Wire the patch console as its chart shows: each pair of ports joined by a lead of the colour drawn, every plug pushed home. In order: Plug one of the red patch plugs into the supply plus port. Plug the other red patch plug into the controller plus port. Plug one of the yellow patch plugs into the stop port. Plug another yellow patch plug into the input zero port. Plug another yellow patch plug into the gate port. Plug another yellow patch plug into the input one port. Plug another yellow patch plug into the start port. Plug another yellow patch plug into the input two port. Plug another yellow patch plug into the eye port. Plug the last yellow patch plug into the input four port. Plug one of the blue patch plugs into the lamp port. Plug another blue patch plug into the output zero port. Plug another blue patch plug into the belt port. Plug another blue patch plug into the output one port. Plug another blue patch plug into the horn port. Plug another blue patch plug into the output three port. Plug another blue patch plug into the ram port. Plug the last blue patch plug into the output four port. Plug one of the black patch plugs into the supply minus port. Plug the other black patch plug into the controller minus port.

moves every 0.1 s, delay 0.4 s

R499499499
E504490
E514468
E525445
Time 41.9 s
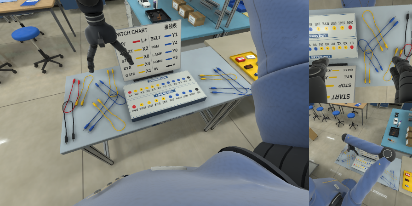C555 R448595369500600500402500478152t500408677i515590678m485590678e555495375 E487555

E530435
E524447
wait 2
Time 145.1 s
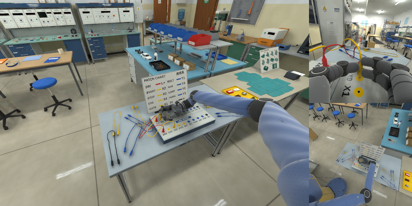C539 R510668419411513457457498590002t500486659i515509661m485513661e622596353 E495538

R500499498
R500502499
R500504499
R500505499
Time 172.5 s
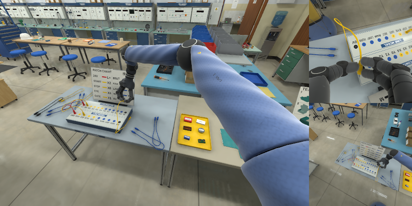C539 R441643433467589467422494562003t500485659i515509659m485513661e538542374 E495538

R475493496497528512500
R474496496498529512500
R473498495499529513500
R473499494501529513500
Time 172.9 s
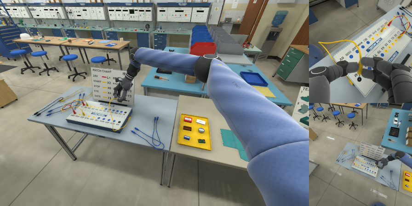C539 R430637432445580477456495590003t500485659i515509660m485513661e558558375 E495538

R473499494502529513500
R471499493503529513500e505548487
R471500493505530512500e496544488
R471500493506530511500e486543488
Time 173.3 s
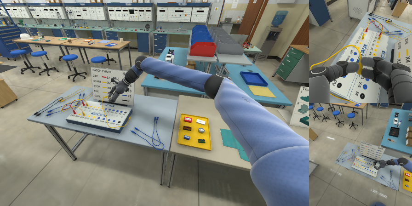C539 R418635431428569501498496600003t500485659i515509660m485513661e573580373 E495538

R470503492507530511500e475542488
R470504492508529510500e466546485
R473506492509528509500e460544484
R476508493509526507500e456521492
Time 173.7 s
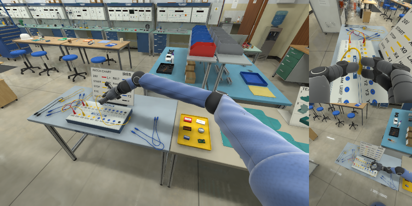C539 R407635431425556536541496591003t500485659i515509660m485513661e575598368 E495538

R477509492509525506500e450491503
R478508493509524505500e440469510
R478509494509524503500e430463508
R479514495509523502500e422471499
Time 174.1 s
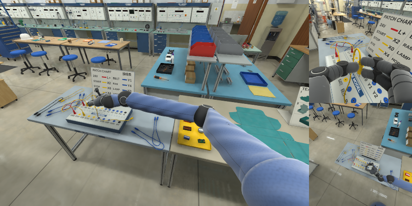C539 R395637429441541569575498566003t500485659i515509660m485512661e561616363 E495538

R480521495509521502500e420486487
R485527496507517501500e431500480
R491533497505511500500e450517476
R497534498503506500500e469525478
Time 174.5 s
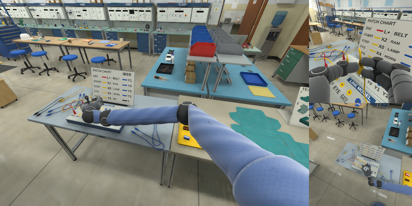C539 R386641428466529590593499536003t500486659i515509660m485512661e537608365 E495538

R501531497501503499500e484527481
R502522498e492523486
R501513497e495517490
R500506498e497512493
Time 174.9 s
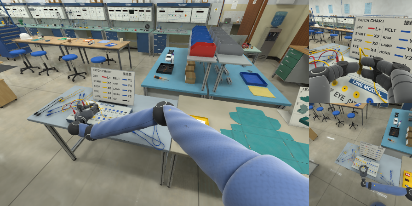C539 R381652428487519597599499513003t500485659i515509660m485512661e510607358 E495538

hold
hold
hold
hold
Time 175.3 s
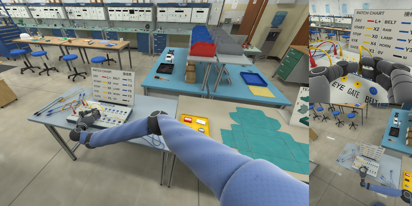C539 R380663427490518598599498511003t500485659i515509660m485512661e505615352 E495538

hold
R501498498
hold
hold
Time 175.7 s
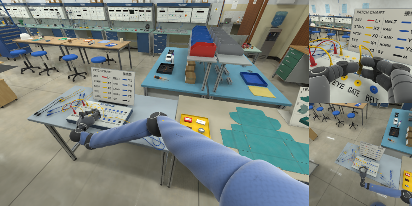C539 R380664428490518598599498511003t500485659i515509660m485512661e505616352 E495538

R501499499
hold
hold
R500500498500500501500
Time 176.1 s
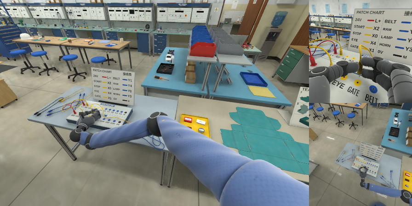C539 R381663427490518598599498511003t500485659i515509660m485512661e505616352 E495538

R499502498501500502500e497510494
R498504498e496512492
R498504497e496511492
R499503498501500501500e497510493
R500504499
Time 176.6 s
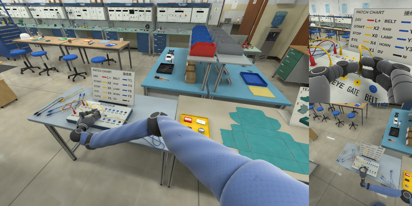C539 R381664427490518598599499511003t500485659i515509660m485512661e505616352 E495538

R500504499
R500502499
R500502498
R500502498
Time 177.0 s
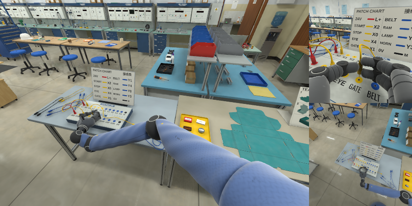C539 R380666427490517598599500511003t500485659i515509660m485512661e504620349 E495538

R500501498
R500501499
hold
R500500499
